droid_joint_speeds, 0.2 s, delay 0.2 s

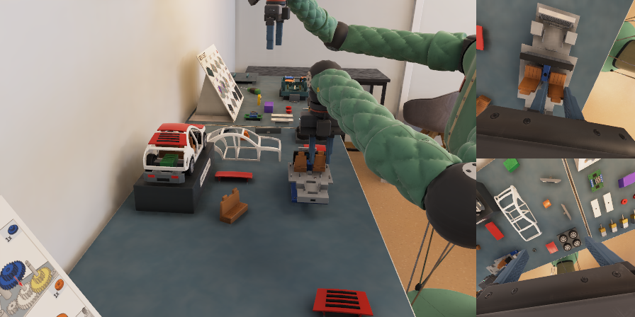R joints 92 27 -65 99 -84 115 -106, 739 -35 1187, 0 0 -100, 0 -100 0, 110. L joints 61 71 -58 137 88 -99 -14, 521 324 943, -2 -1 -100, -97 -23 2, 29. Torso joints 605. Camera 418 1312 1336, 29 -88 -38, -95 -32 1

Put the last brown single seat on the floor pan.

[0.00, 0.00, 0.00, 0.00, 0.00, 0.00, 0.00, 0.00, -0.03, 0.01, -0.02, 0.00, -0.04, 0.03, -0.01, 0.82, 0.000]
